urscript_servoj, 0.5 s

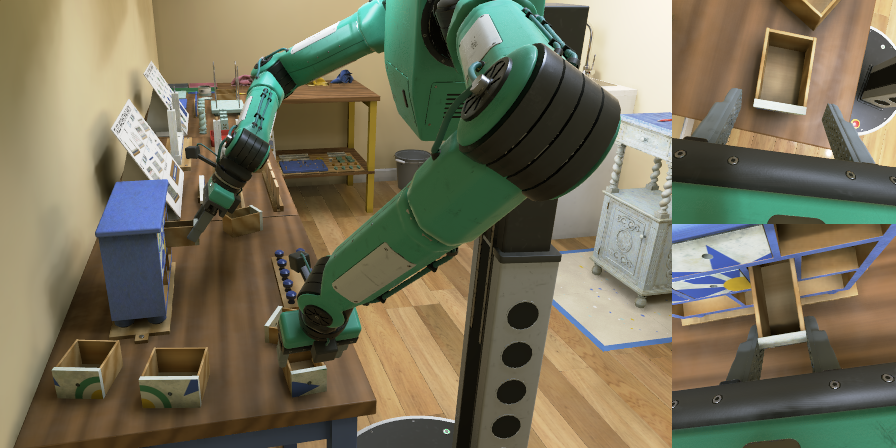R joints 61 30 -99 109 22 -72 -93, 553 -64 132, 57 7 -82, 13 -99 0, 38. L joints 66 80 -123 120 -95 18 -51, 321 319 80, 12 -54 -84, -98 -22 0, 79. Torso joints 857. Base. Camera 343 1092 625, -7 -92 -39, -100 7 1
servoj([1.0693, 0.5317, -1.7263, 1.9091, 0.3788, -1.2629, -1.6276]) # right
rq_move(167) # right
servoj([1.1447, 1.3934, -2.1472, 2.0860, -1.6621, 0.3066, -0.8914]) # left
rq_move(72) # left
set_torso([0.857])
set_base([0.000, 0.000, 0.0000])

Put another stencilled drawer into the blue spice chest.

servoj([1.0773, 0.5215, -1.7197, 1.8775, 0.3950, -1.2441, -1.6439]) # right
rq_move(189) # right
set_base([0.000, 0.000, 0.0001])
